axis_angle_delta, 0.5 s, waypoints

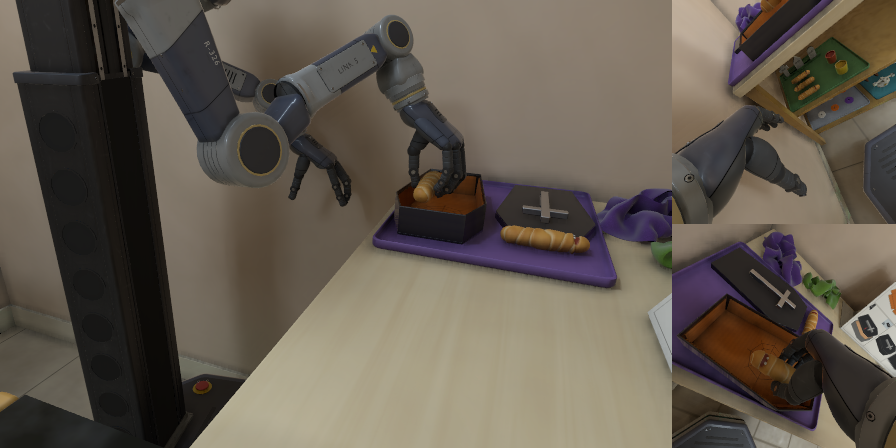R 444 77 867, -12 3 -99, 97 -19 -12, 29, tips 15 24 124, 21 67 126, 4 68 125, -13 68 121, -28 66 109. L 209 260 762, 0 0 -100, -100 9 0, 96, tips 15 12 123, 21 -106 124, 4 -106 125, -13 -107 122, -28 -104 102. Base. Camera 423 -705 1102, -16 91 -38, 98 18 2

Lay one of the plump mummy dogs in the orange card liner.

right position: 0.1 0.0 -1.3; rotation: -0.94 0.35 0.00 0.2; gripper: 1.4; thumb: 0.0 1.3 -0.3; index: -0.1 -0.7 -0.1; middle: 0.0 -0.2 -0.1; ring: 0.0 -0.2 -0.1; little: 0.0 0.0 0.0
left position: 0.0 0.0 0.0; rotation: -0.32 -0.60 0.73 0.7
base: 0.0 0.0 0.0
